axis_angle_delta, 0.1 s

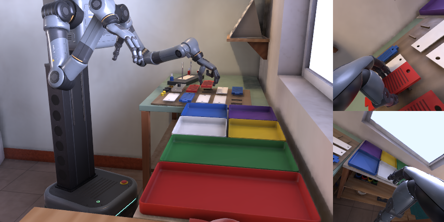R 454 -247 1042, 0 0 -100, 100 0 0, 96, tips 17 -13 122, 29 106 123, 6 107 125, -18 107 121. L 573 324 856, 0 0 -100, -96 -28 0, 51, tips 16 -12 124, 26 -79 125, 6 -79 125, -13 -40 59. Base. Camera 1195 -1297 1198, -46 85 -28, 88 48 0

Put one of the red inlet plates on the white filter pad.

right position: 0.0 0.0 0.0
left position: -1.0 1.1 1.8; rotation: 0.00 0.02 -1.00 0.5; gripper: 3.6; thumb: 0.2 -2.2 -0.4; index: -0.1 1.1 -0.1; middle: 0.0 1.1 -0.2; ring: 0.0 -0.1 -0.2
base: 0.0 0.0 0.0
